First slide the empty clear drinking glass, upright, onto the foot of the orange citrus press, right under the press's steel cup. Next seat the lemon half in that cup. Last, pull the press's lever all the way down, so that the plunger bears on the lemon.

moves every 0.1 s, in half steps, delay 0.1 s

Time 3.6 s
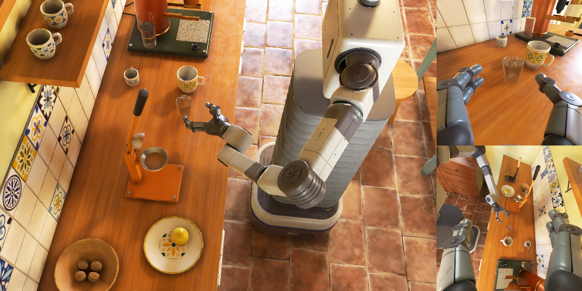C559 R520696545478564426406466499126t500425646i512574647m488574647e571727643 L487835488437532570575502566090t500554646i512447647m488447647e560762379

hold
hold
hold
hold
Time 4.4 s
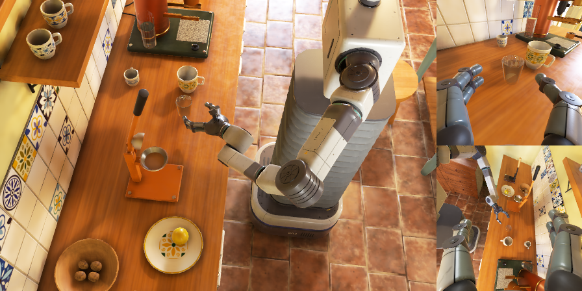C559 R520696545478564426406466499126t500425646i512574647m488574647e571727643 L486837489436531570574500568090t500554646i512447647m488447647e558764380

hold
L502500502t500498500
L495516514t500493500i500504500m500504500
L489534528
L478550543t500497500i500504500m500504500
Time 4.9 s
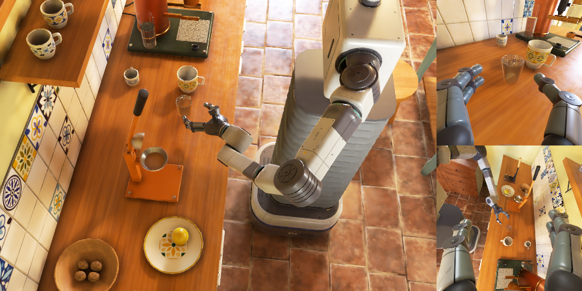C559 R520696545478564426406466499126t500425646i512574647m488574647e571727643 L486838490436531570574500568087t500552646i512447647m488447647e557765381

R502498502 L470554551i500504500m500504500
L466546555i500504500m500504500
L464532549t500496500i500506500m500506500
L468518539t500491500i500511500m500511500
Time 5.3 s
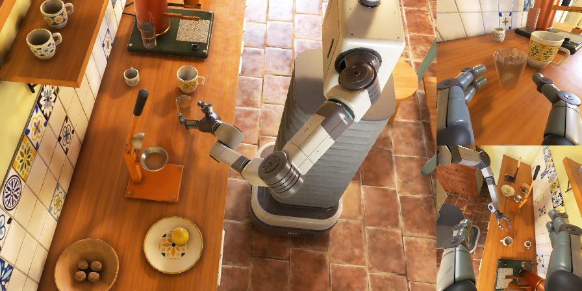C559 R520696545478564426406466499126t500425646i512574647m488574647e571727643 L480849500436531570574500567079t500549646i512453647m488453647e549773392

L475510531t500490500i500511500m500511500
L485504519t500492500i500512500m500512500
Lt500491500i500512500m500512500
Lt500492500i500499500m500512500
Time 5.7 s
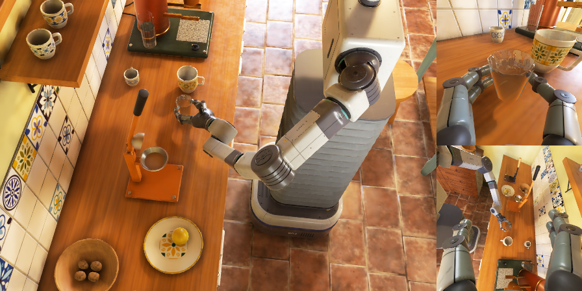C559 R520696545478564426406466499126t500425646i512574647m488574647e571727643 L474852507436531570574500567056t500539646i512465647m488466647e544777399

Lt500496499i500503499m500501499
Lt500491498i500508498m500504498
Lt500487497i500512497m500508497
Lm500509498
Lt500486497i500513498m500510498
L504498498
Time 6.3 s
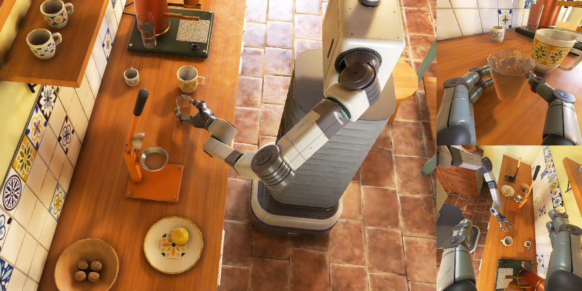C559 R520696545478564426406466499126t500425646i512574647m488574647e571727643 L474852507436531570574500568053t500536645i512465647m488468646e544777399

hold
hold
hold
L500476496
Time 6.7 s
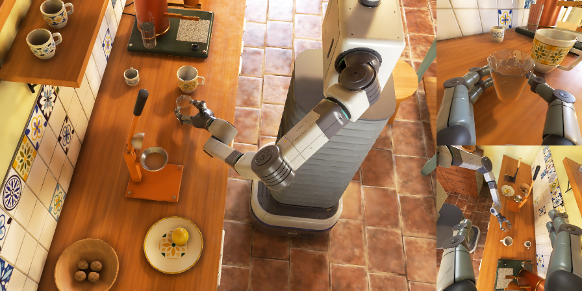C559 R520696545478564426406466499126t500425646i512574647m488574647e571727643 L474852507436531570574500568052t500536645i512465647m488468646e544777399

L499458486500496500500
L490458454500486502500
L483480419500476500500e530488461
L476492397502470500500e532488461
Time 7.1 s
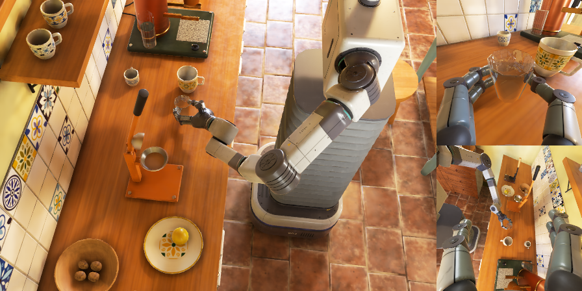C559 R520696545478563426406466499126t500425646i512574647m488574647e571727643 L473847502433531567571500571052t500536645i512465647m488468646e547775394

L474496393502468502500e531490465
L474498395500468502500
L474498395500468500500
L474496393500468500500
